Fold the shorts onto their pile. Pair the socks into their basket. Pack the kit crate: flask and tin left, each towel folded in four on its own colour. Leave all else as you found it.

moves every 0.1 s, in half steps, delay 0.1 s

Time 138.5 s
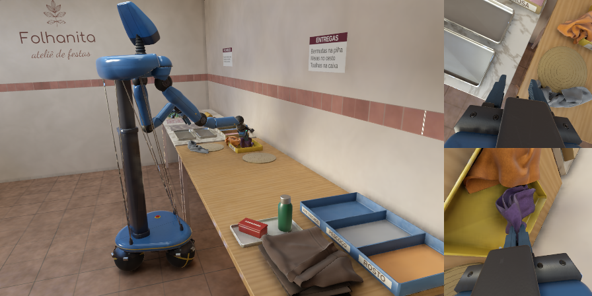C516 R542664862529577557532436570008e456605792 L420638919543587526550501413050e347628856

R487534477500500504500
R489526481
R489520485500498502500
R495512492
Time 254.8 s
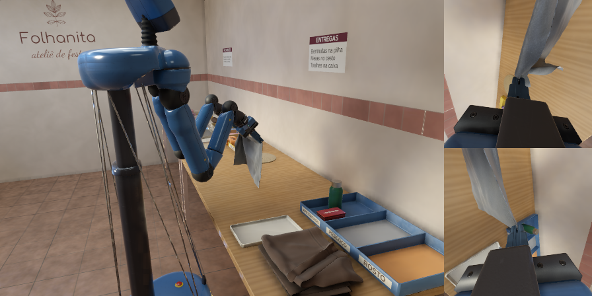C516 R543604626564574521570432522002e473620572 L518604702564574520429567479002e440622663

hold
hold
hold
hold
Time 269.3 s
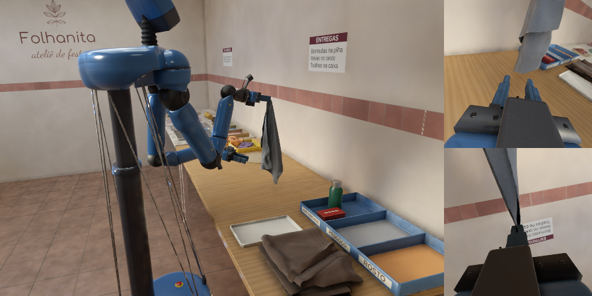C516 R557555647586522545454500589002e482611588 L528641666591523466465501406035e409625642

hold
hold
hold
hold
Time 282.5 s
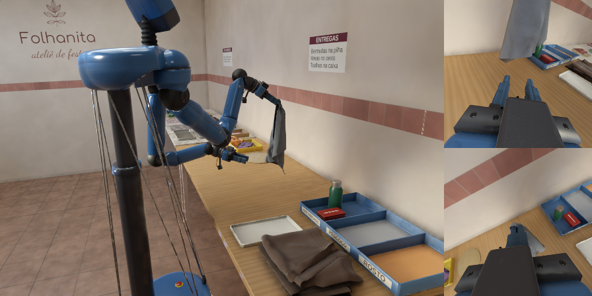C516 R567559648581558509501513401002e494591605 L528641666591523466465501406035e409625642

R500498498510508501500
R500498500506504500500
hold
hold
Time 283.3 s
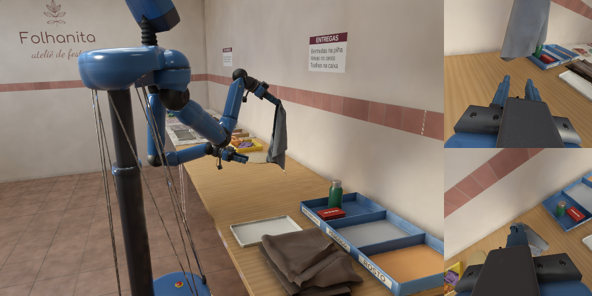C516 R567559648581559509497519402002e494591605 L528641666591523466465501406035e409625642

hold
hold
hold
hold
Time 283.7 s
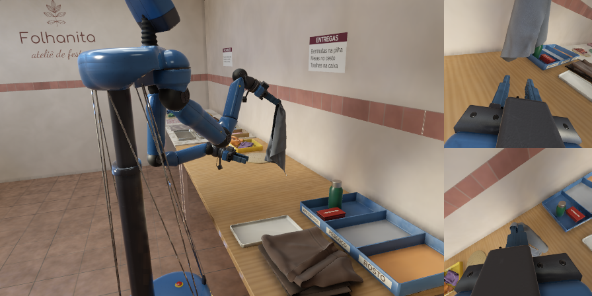C516 R567559648581559509497519402002e494591605 L528641666591523466465501406035e409625642

hold
hold
hold
hold
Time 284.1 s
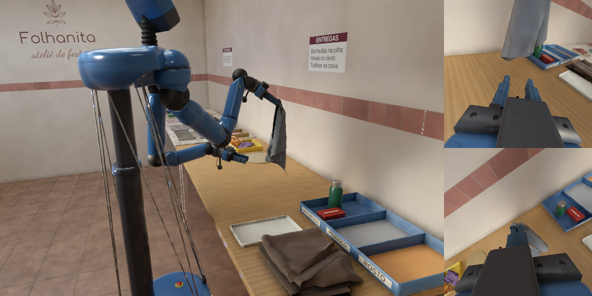C516 R567559648581559509497519402002e494591605 L528641666591523466465501406035e409625642

hold
hold
hold
hold
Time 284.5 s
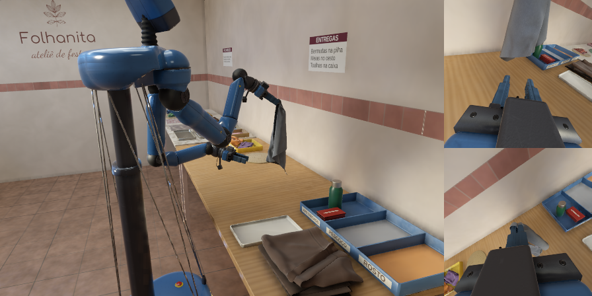C516 R567559648581559509497519402002e494591605 L528641666591523466465501406035e409625642

hold
hold
hold
hold
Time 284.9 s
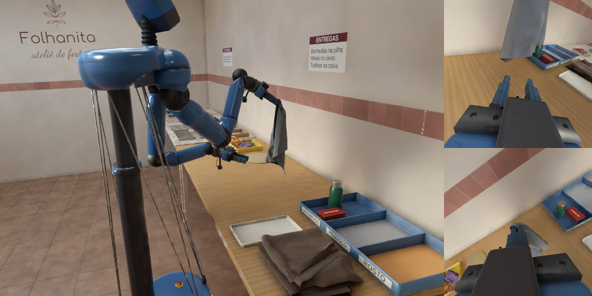C516 R567559648581559509497519402002e494591605 L528641666591523466465501406035e409625642

hold
hold
hold
hold
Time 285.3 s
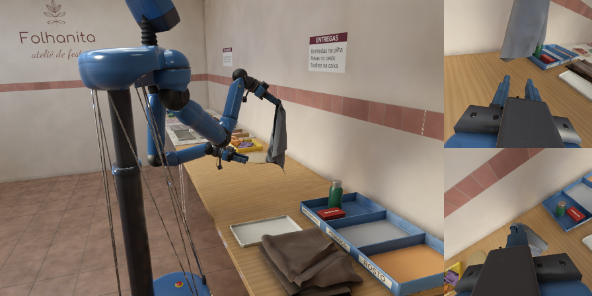C516 R567559648581559509497519402002e494591605 L528641666591523466465501406035e409625642

hold
hold
hold
hold
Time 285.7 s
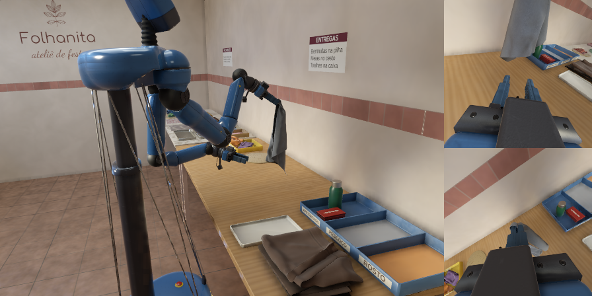C516 R567559648581559509497519402002e494591605 L528641666591523466465501406035e409625642

hold
hold
hold
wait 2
R498500500506504500500
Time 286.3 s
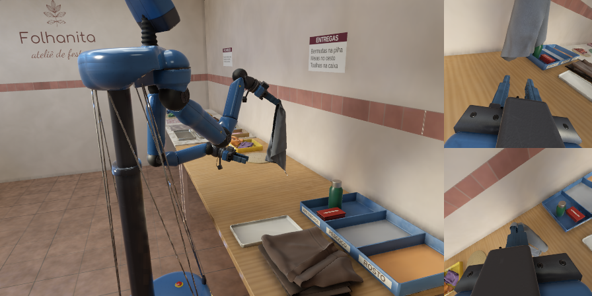C516 R567559648581559509497519402002e494591605 L528641666591523466465501406035e409625642

R496500500512508501500
R496500500516510501500
R498500500518514501500
R496500498522516501500
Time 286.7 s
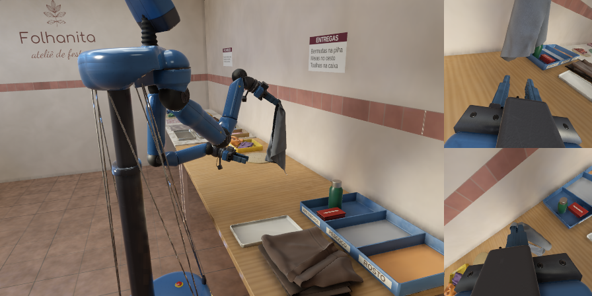C516 R567559648581558509492527404002e494592605 L528641666591523466465501406035e409625642

R496502498524516502500
R496502498524518504500
R496500498526520504500
R496500500528520502500
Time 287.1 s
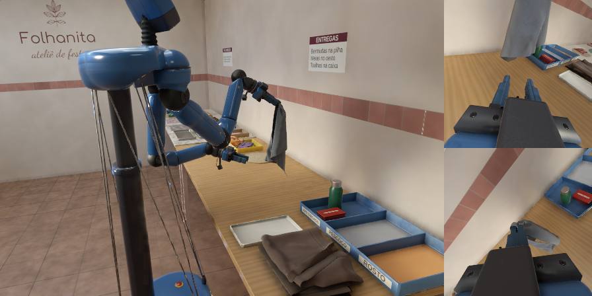C516 R566560648581558509479543412002e493592605 L528641666591523466465501406035e409625642

R496502500528518502500
R496502498526518502500
R496500498524518504500
R496500500522516503500
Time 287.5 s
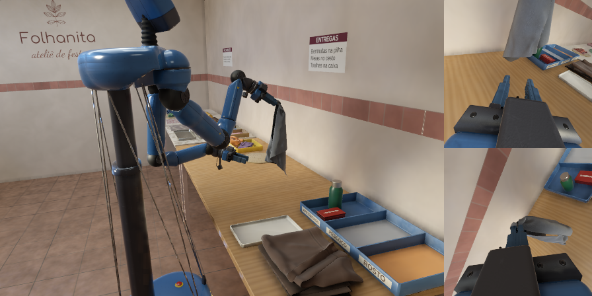C516 R565560647581558509466559427002e492593604 L528641666591523466465501406035e409625642

R496500500520514501500
R498502500516510501500
R498500500512508501500
hold
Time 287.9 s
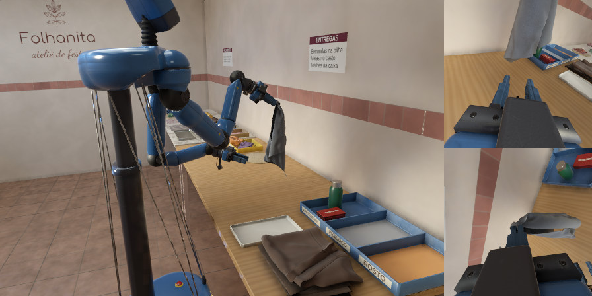C516 R565561647581558509458568440002e492594604 L528641666591523466465501406035e409625642

R500500500502502500500
hold
hold
hold
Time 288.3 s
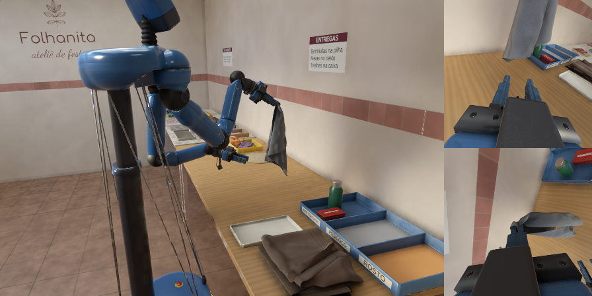C516 R565561647581558509456570444002e492594604 L528641666591523466465501406035e409625642

hold
hold
hold
hold
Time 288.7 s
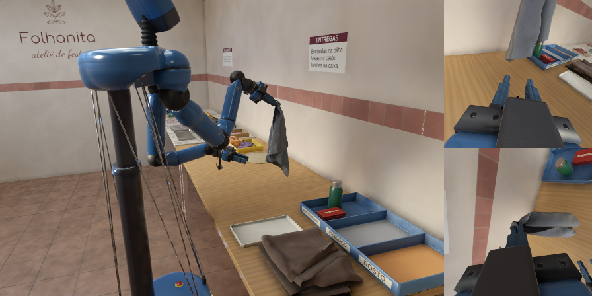C516 R565561647581558509456570444002e492594604 L528641666591523466465501406035e409625642

hold
hold
hold
hold
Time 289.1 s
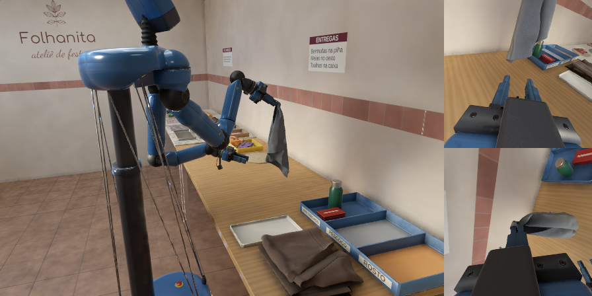C516 R565561647581558509456570444002e492594604 L528641666591523466465501406035e409625642

hold
hold
hold
hold
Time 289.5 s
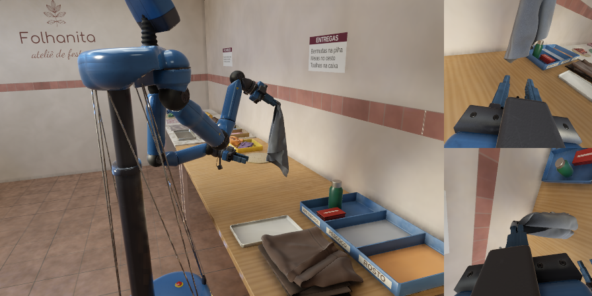C516 R565561647581558509456570444002e492594604 L528641666591523466465501406035e409625642

hold
hold
hold
hold
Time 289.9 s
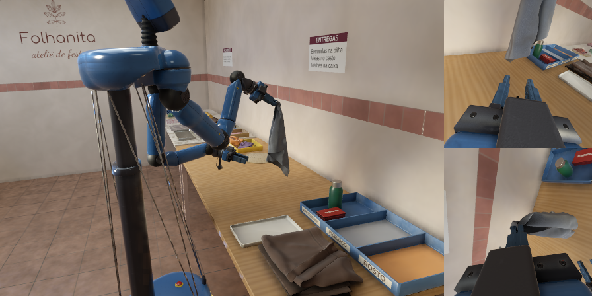C516 R565561647581558509456570443002e492594604 L528641666591523466465501406035e409625642

hold
hold
hold
hold
R500498498494498500500 L500500498
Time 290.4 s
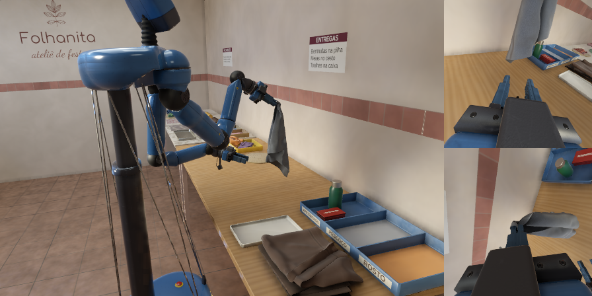C516 R565561647581558509456570443002e492594604 L528641666591523466465501406035e409625642

R502498498488496499500
R502498498482494497500
R502498498478492497500
R504496498476490496500 L500500498
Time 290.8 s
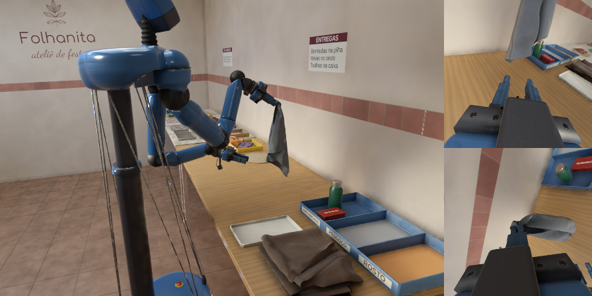C516 R565560647582558506459565436002e492593605 L528641665591523466465501406035e408625642

R504496498472490496500
R504498498470490496500
R504498498468488496500 L500500498500498500500
R502498498466488496500
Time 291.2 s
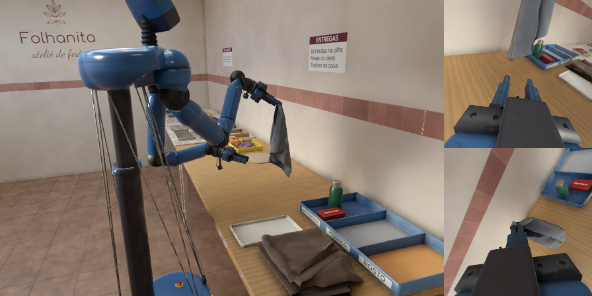C516 R566560647583556501466551421002e491592606 L528641665591523466465501406035e408625642

R502498498466488496500 L502500498
R504496498466488496500 L502500498500498500500
R504496498466488496500 L500498498
R504496498466488496500 L500498496500498500500
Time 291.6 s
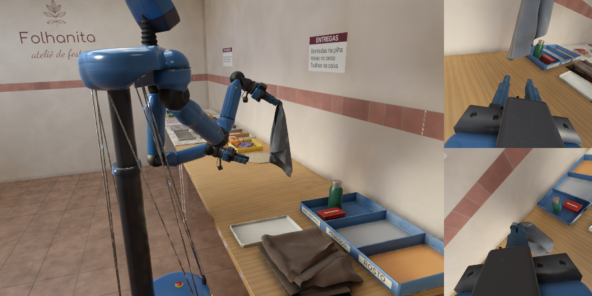C516 R567560646585553495475530408002e491592607 L528641665592523468467501406035e408625642

R506496498468488496500
R506496498468488496500 L500500498
R504498498470488498500 L500500498500498500500
R504498498470490500500 L502500498
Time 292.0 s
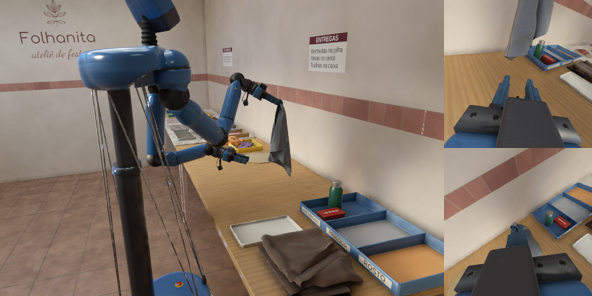C516 R568559646587548490485506401002e490592607 L528641664592523469468501405035e407624642

R504498498470492502500 L504500498500498500500
R504496498470494504500 L504500498
R504496498470492504500 L502500496500496500500
R504498496468492504500 L502498496
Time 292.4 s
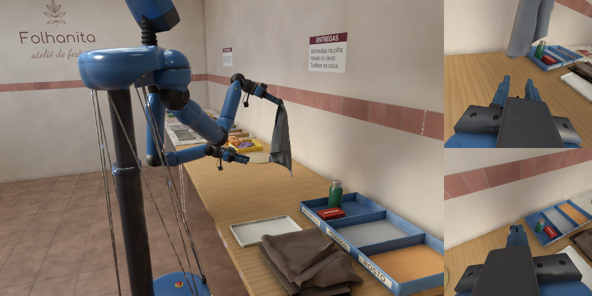C516 R569558646587546484492480402002e490590609 L529641664593523470469501405035e406624642

R502500496468492504500 L500498494500498498500
R502498498468492504500 L500498494500496498500
R504496498468492504500 L502500494500496500500
R504496498468492504500 L502500496500496500500
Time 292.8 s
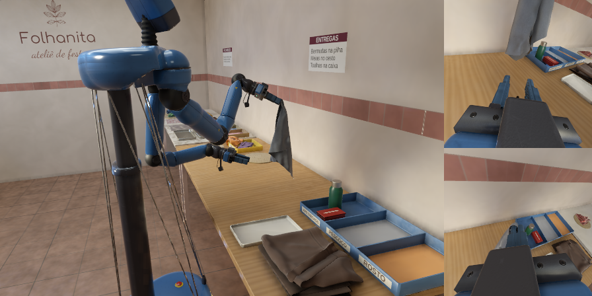C516 R570559645587545479499459409002e490589609 L530641663594522473472501404035e405624641

R504498498470494504500 L502500494500496500500
R504498498470494502500 L502500494500496500500
R504500498472492502500 L502500494
R502498498474494502500 L502500494500498500500
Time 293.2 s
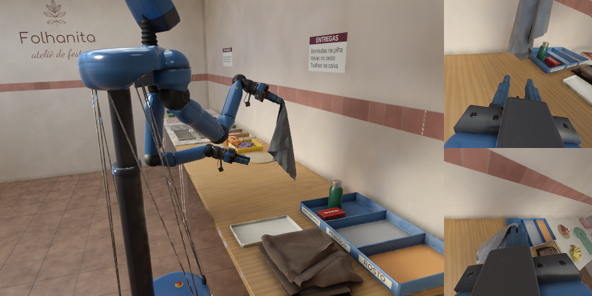C516 R571558645587541472505436423002e490588610 L530641661594522476475501403035e404624642

R502496498476494502500 L502500494500496500500
R502496498478494503500 L502498496500496498500
R502498498480496503500 L500498496
R502500498484496503500 L502500496500498500500
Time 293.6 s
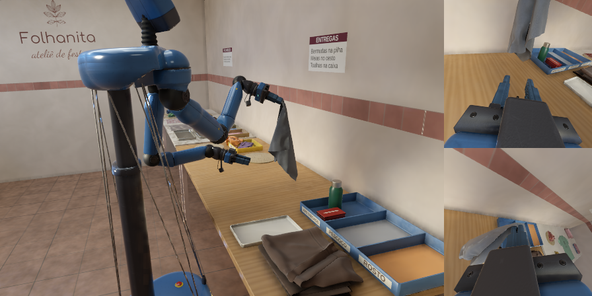C516 R572558645588538470510425435002e490588611 L531641660595522478477501403035e403624642

R500500498488496501500
R500500498492498501500 L500500500500498500500
R500498500 L500500500
hold
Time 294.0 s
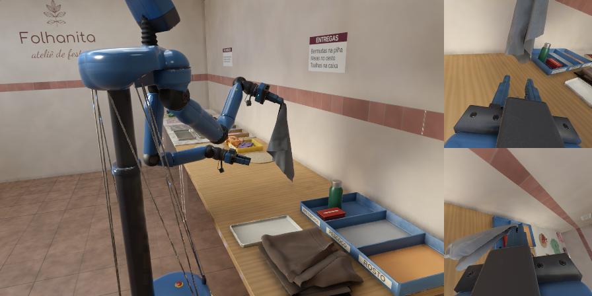C516 R572558644588536468512419443002e490588610 L531641660595522479478501402035e403624642

hold
hold
hold
hold
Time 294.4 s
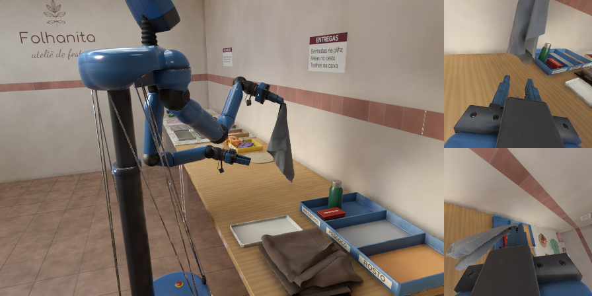C516 R572558645588536468513419443002e490588611 L531641660595522479479501402035e403624642

R500500498494500502500 L500498498
R500498498488500503500 L500498498500498500500
R502498498486498505500 L500500496
R502498498482498507500 L502500496500498500500
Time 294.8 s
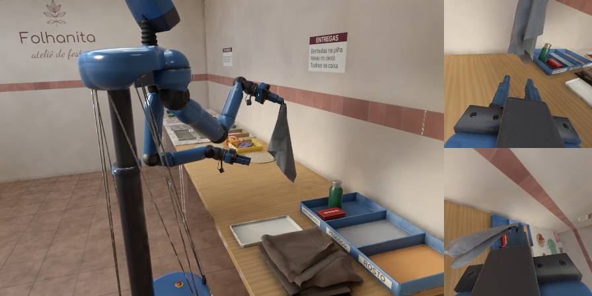C516 R572558644587536466514417447002e490587611 L531641660596522480479501402035e402624642

R504498498477498509500 L504502496500496500500
R504496500477496511500 L504502494500494500500
R504496500475496510500 L502500494500494498500
R502498498471496510500 L503498492500496498500
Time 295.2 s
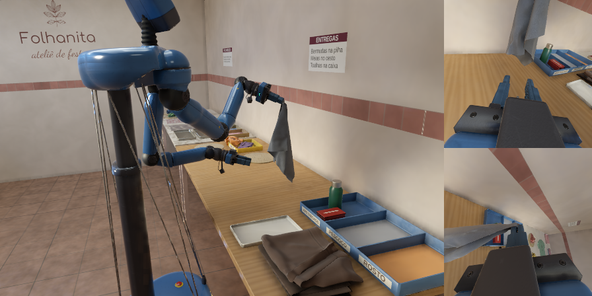C516 R573558644586536463520410461002e491585612 L532642659596522483482501402035e402624642

R502498496469496510500 L503500492500496500500
R504496496471496512500 L504498492500494500500
R504496498469496512500 L504498494500494500500
R504496498467496512500 L504498492500494500500
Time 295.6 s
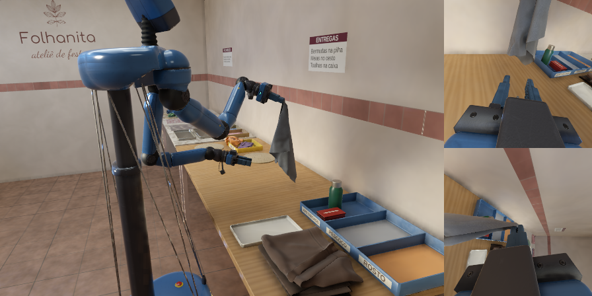C516 R574557643584534457529406482002e492583613 L533641657597521487486501401035e400623643

R504498498467496512500 L506500492500494500500
R504498496469496512500 L507500490500494498500
R504498498469496512500 L505502490500494498500
R504496498469496512500 L504502492500494500500
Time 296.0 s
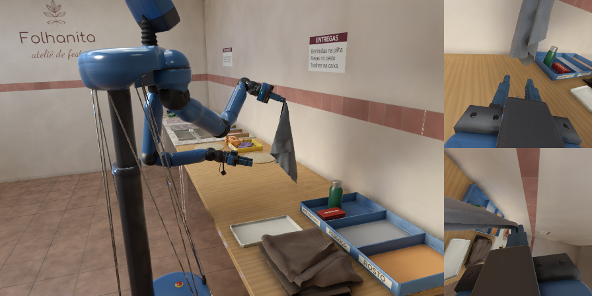C516 R575557643582531452538408506002e493582614 L535641655597520491491501400035e400623645

R502496498469496512500 L504500492500494500500
R502500498471498512500 L504498492500494500500
R502500498473498514500 L505500490500494500500
R502498498475498516500 L505498490500492498500
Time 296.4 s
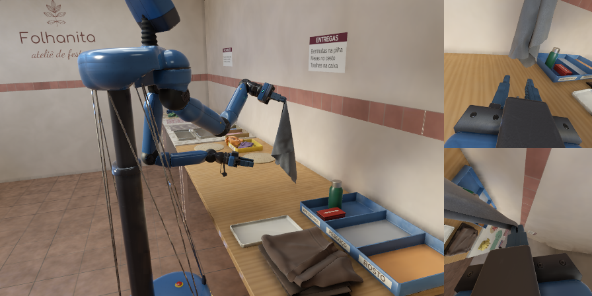C516 R576557642581526447546416528002e493580615 L536642654598521496495501400035e400623646

R504498498477498519500 L505500490500492500500
R504498498475500520500 L505500490500494500500
R504498498473500522500 L507500490500492500500
R504498496473498522500 L507502488500492500500
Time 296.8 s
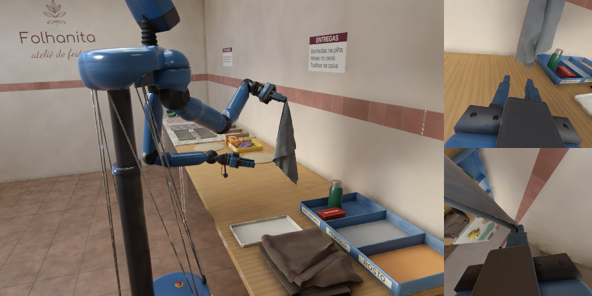C516 R576556642577527443557430544002e495577616 L537642651598520501501501400035e400624648

R504496496473498522500 L507502488500492498500
R504498498473500522500 L507500488500492498500
R504498498475500520500 L509500487500492500500
R504498498475498520500 L509500489500492500500
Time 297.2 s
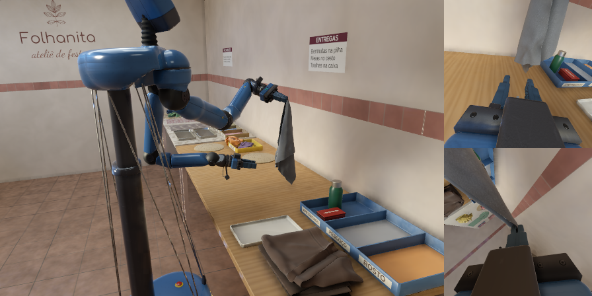C516 R577556641573527437567452557002e497573617 L538642649598519507507502400035e402624650

R502496498475498520500 L509500491500492498500
R502496498475498518500 L507500490500492498500
R504498498477500519500 L505500488500492500500
R504498498479500517500 L505500488500492500500
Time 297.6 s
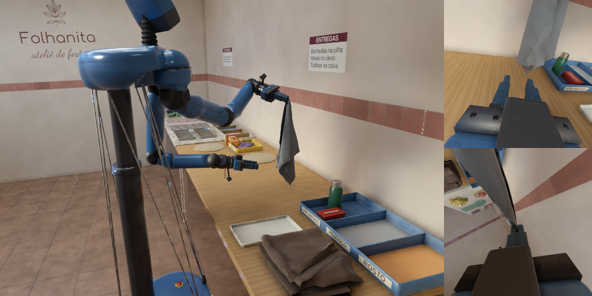C516 R578555641570525433572475565002e498569618 L540642646597518513513502401035e405624651

R502496498481498515500 L505500490500494500500
R502498498483498513500 L503500492500494500500
R502498500485500511500 L502500494500494498500
R500498500487500509500 L502498494
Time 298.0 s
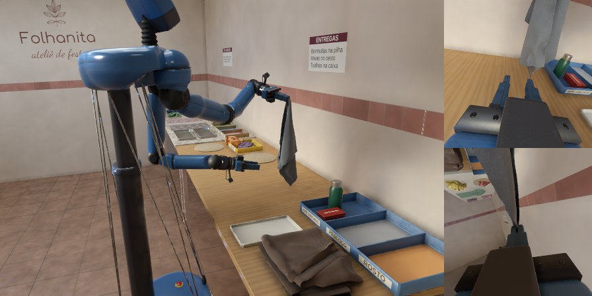C516 R579555640567523430573493568002e499567619 L541642644597518518518502402035e407625652

L502498498500498500500
hold
hold
hold
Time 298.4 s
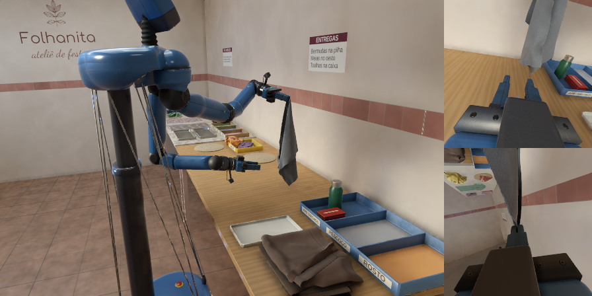C516 R579555640566522428573500568002e499565619 L542642644596518520520501402035e408625652

hold
hold
hold
hold
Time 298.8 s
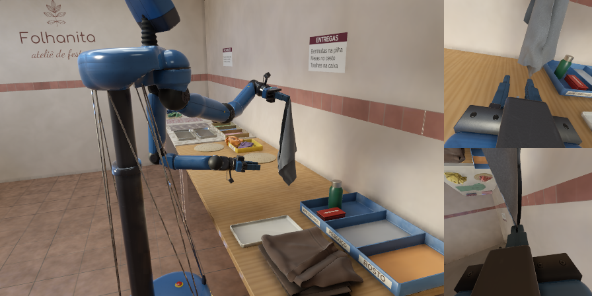C516 R579555640566522428573500568002e499565619 L542642644596518520520502402035e408625652

hold
hold
hold
hold
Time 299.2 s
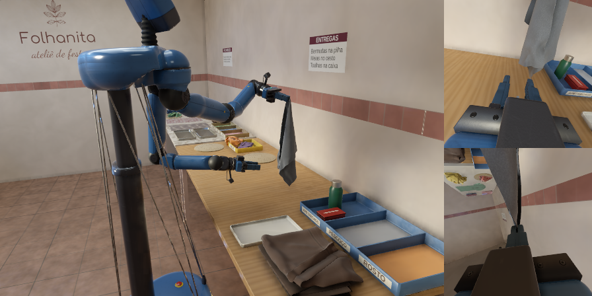C516 R579555640566522428573500568002e499565619 L542642644596518520520502402035e408625652

hold
hold
hold
hold
hold
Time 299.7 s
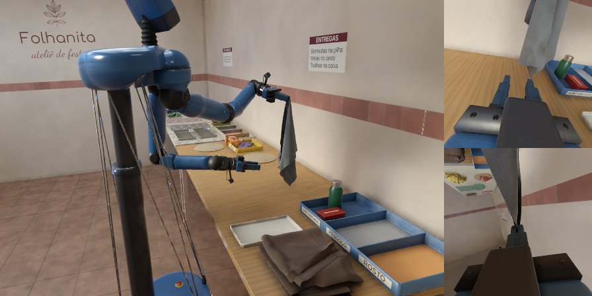C516 R579555640566522428573500568002e499565619 L542642644596518520520502402035e408625652

hold
hold
hold
hold
hold
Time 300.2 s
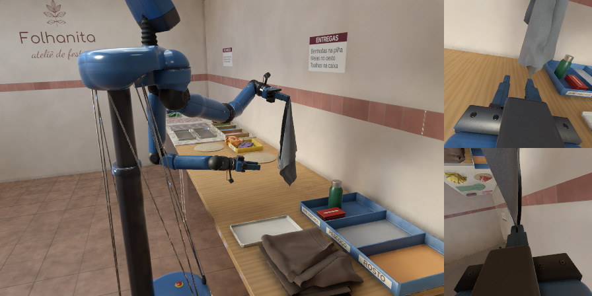C516 R579555640566522428573500568002e499565619 L542642644596518520520502402035e408625652

hold
hold
hold
hold
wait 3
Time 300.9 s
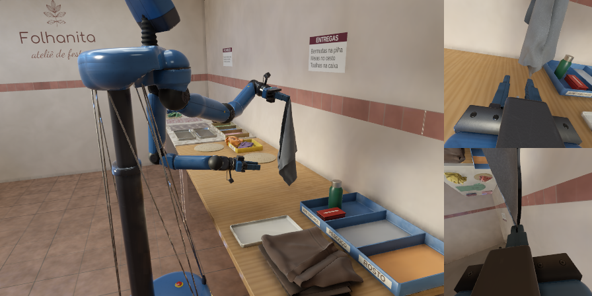C516 R579555640566522428573500568002e499565619 L542642644596518520520502402035e408625652

hold
hold
L503498492500496500500
L505498486498492502500
L507496482498488502500
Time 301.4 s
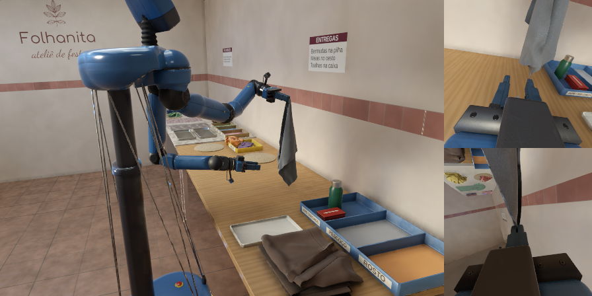C516 R579555640566522428573500568002e499565619 L542642643596518522522501402035e410625652

L507496478500484502500
L509494477500482502500
L509494477500480502500
L511494477500480502500
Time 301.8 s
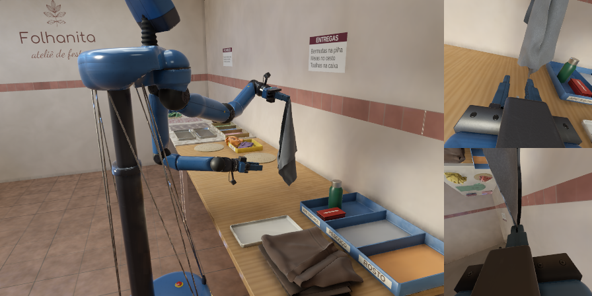C516 R579555640566522428573500568002e499565619 L544641639593519532532501405035e415625650

L515492477498478502500
L515494477498478504500
L511496477498480504500
L511496479500480502500
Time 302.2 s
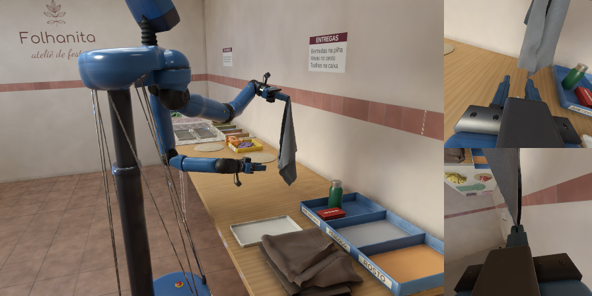C516 R579555640566522428573500568002e499565619 L547640634586521547547501412035e426625645

L511494483500480502500
L513496485498480504500
L515496487498482504500
L519494489498482502500
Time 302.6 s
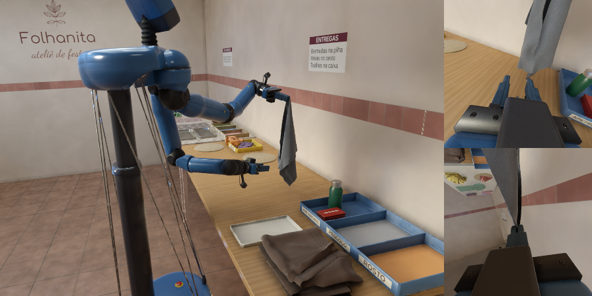C516 R579555640566522428573500568002e499565619 L550639630577523559560501420035e436623638

L520494493498480502503
L522496493498480502500
L523498491498480502500
L522498493498482502496
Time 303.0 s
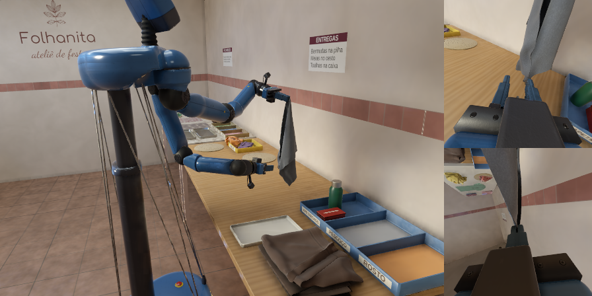C516 R579555640566522428573500568002e499565619 L555638628568525569571501430038e447619631

L520496495498482502495
L520494497498484502500
L518494497498486502504
L514498499498488502500
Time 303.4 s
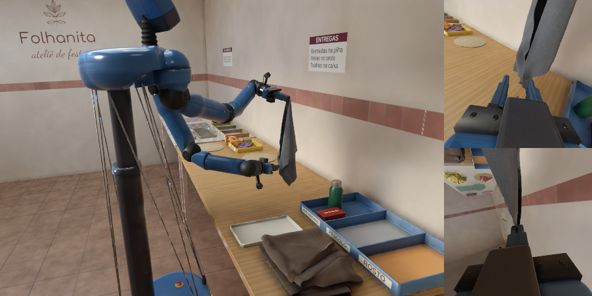C516 R579555640566522428573500568002e499565619 L560637626556527578581501442032e460612623

L512498499498490502500
hold
L502498500
hold
